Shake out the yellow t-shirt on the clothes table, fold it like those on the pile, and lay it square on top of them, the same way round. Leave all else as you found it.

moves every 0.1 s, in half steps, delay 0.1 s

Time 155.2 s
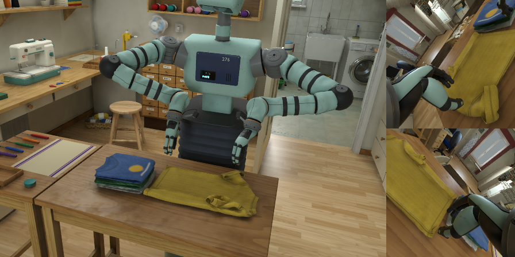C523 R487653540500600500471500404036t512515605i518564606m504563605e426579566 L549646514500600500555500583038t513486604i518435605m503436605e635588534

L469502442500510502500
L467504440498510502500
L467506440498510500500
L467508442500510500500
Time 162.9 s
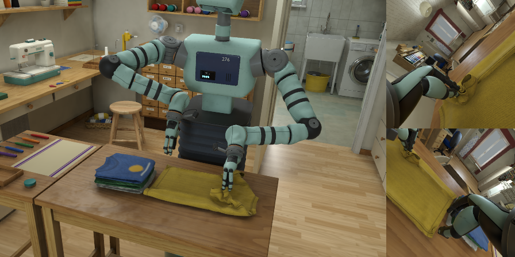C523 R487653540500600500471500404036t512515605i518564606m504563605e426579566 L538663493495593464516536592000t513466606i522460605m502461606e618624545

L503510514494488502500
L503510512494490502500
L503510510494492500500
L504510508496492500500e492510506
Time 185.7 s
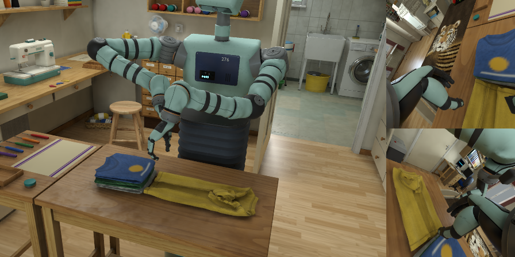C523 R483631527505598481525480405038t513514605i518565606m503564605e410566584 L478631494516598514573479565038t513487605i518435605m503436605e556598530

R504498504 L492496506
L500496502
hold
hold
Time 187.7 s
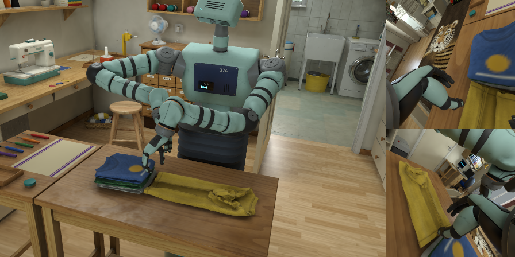C523 R483646527506598481526480405038t513514605i518565606m503564605e407596586 L476646494516598515573479565038t513487605i518435605m503436605e554615528

R504534502e496572498 L502534502e497552490
R502536500e496572498 L502534502e497554490
R502534502e496578500 L502532502498500500500e497556490
R504526502e502598504 L504524502e497552488
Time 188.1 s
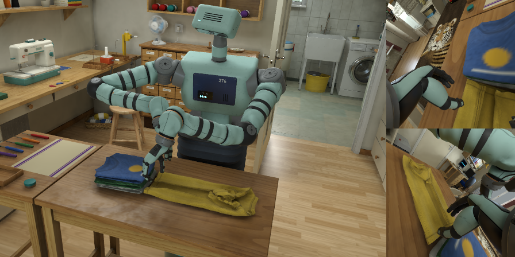C523 R483655527506598481526480405038t513514605i518565606m503564605e406612586 L476655494515598514573479565038t513487605i518435605m503436605e554628526

R504510502498500502500e515624519 Le495536488
R502498502e517594521
Re511538513 L502492504
hold
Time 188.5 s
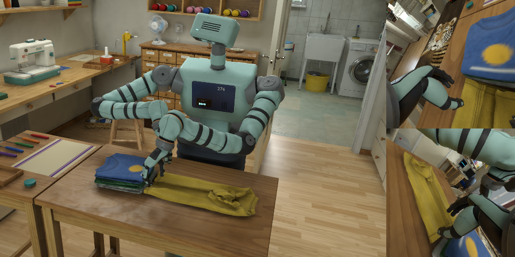C523 R483656527505598480526479406038t513514605i518565606m503564605e408630589 L476656494515598514573479565038t513487605i518435605m503436605e553633525

hold
hold
R502506500 L500506500
R502512502 L498514500e504496494
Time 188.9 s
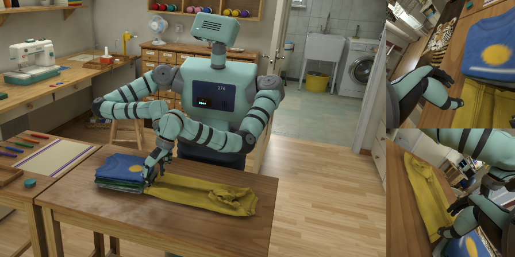C523 R483657528505598480526480406038t513514605i518565606m503564605e409630590 L476656494516598514573479565038t513487605i518435605m503436605e553632525

R500520502498502500500 L498522502e508494492
R500528500 L498528502e504500498
R500532502500504500500 L496532502500498500500
R502534502 L496536502
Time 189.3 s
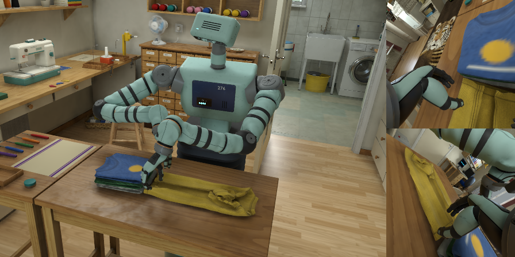C523 R483663528505598479524479405038t513514605i518565606m503564605e410635593 L475663494516598514573479565038t513487605i518435605m503436605e554633524

R502534502500502498500 L496534500500498502500
R500532502500502500500 L498532502500498502500
R502524502500502500500 L500524502498498500500
R502516502500502500500 L502516502498498500500
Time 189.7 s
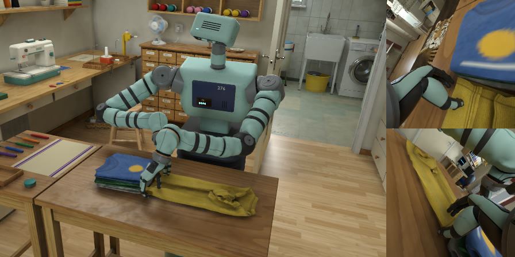C523 R483670528505598480522479405038t513514605i518565606m503564605e411639596 L474670494516598514572479566038t513487605i518435605m503436605e554635526

R502506500 L502506502
hold
hold
R502500500t500504500i500496500m500498500 L504500502502500500500t500494499i500503500m500503500
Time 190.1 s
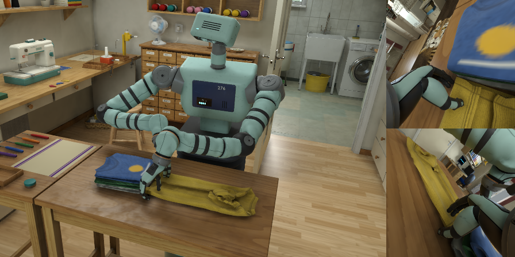C523 R483671528505598480522479405038t512513605i518565606m503564605e411639596 L474671494515598513572480567038t513487605i518436605m503436605e554635526

Rt500506500i500494500m500495500 L504498504t500492499i500505500m500505500
R502500498i500494500 L504500504t500493500m500505500
R502500496t500505500i500494500m500495500 L506500504t500496500i500505500m500505500
R504500498t500505500i500493500m500495500 Lt500497500i500505500m500505500
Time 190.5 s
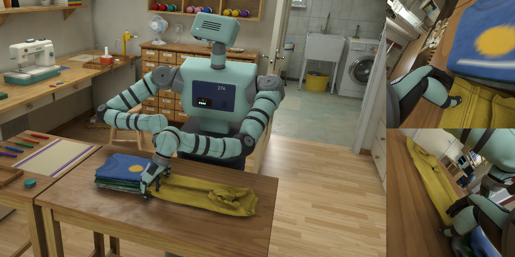C523 R483671527505598480522479405028t512518605i518558606m503559605e411639596 L474671495515598514572479567026t513479605i518441605m503441605e554636526

R504500498i500493500m500495500 L506500504t500496500m500505500
Rt500505500i500493500m500495500 Lt500496500i500505500m500505500
R502500498t500505500i500493499m500495500 Lt500496500i500504500m500505500
R502502496t500505500i500493499m500495500 L506500502t500496500i500505500m500505500
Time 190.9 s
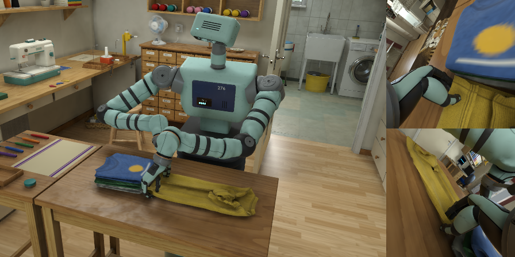C523 R483672527505598480522479405015t512523605i518550606m503553605e412640596 L474672495515598514572479567016t513475605i518446605m503447605e555636526

Rt500505500i500493500m500495500 L506500504t500496500i500505500m500505500
R502500498t500505500m500495500 Lt500496500i500505500m500505500
R502500496t500506500i500493499m500495500 L504498504t500495500i500505500m500505500
Rt500506500i500493498m500495500 Lt500495500i500505500m500506500
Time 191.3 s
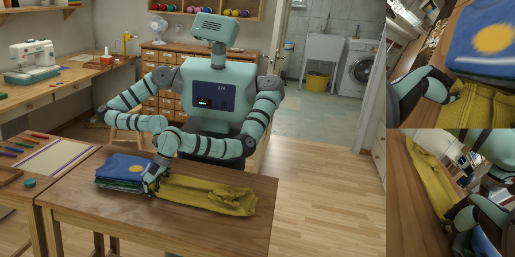C523 R483672526505598480522479405005t512528605i518544606m503547605e412640595 L475672496515598514572479567006t513471605i518452605m503453606e555637527

R502498500t500506500m500495500 L504496502t500495500i500505500m500506500
Rt500507500m500495500 Lt500494500i500505500m500506500
Rt500504499m500494500 L502496500t500492499i500506499m500506499
Rt500506498m500497499 Lt500496499i500507498
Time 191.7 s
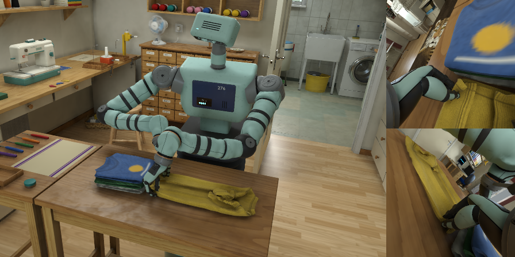C523 R483672526505598480522479405000t512530606i519542605m503543607e412640595 L475672496515598514572479567001t513470606i518455606m503457607e555637526

Rt501512496i498493497m501496497 Lt500489497m501506497
Rt501518495i498490496m501495497 Lt501483494i499509496m501507496
Rt502521493i498488495m501494497 Lt501478492i498512495m501508495
Rm500494497 Lm501508496
hold
R502498500
R502494500502498502500 L502494502
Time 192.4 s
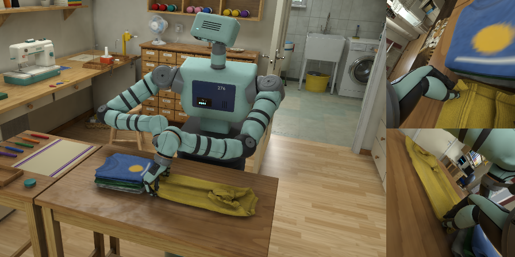C523 R483672526505598480522479405000t512531606i518541605m503543606e412640595 L475672496515598514572479567000t513470606i518457606m503458607e555637526

R502488500502494502500 L502488502498504500500
R504482500502492500500 L504480502498506502500
R506476500504490500500 L506474502498508504500
R508470498504488502500 L506470502498512504500e513486483
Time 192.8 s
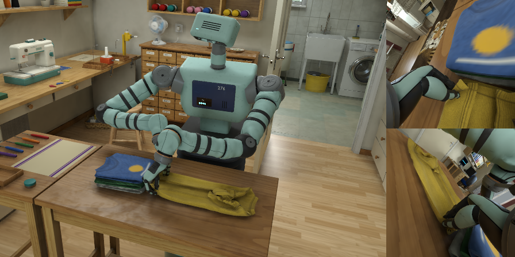C523 R484669526505598481527481406000t512531606i518541605m503542606e411636593 L475669496515598513574480565000t513470606i518457606m503458607e556637526

R512466497506484502500 L510464501496516504500e521474473
R518458497508480502500 L516458497496520506500e530470469
R522452495506478504500 L522452495498522506500e534470470
R526452493506478504500 L528452495498522506500e533478476
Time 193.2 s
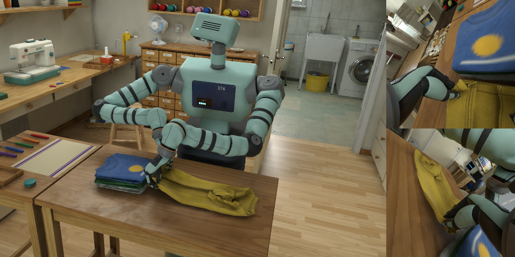C523 R486661525505599486539485409000t512531606i518541605m503542606e409628585 L477661495513599508582485555000t513470606i518457606m503458607e563631519

R528454491508478502500 L530454494498524506500
R530458492508476502500 L532458494498524508500
R532462492506476504500 L534462494498522508500
R535464490506476504500 L534464492500522508500
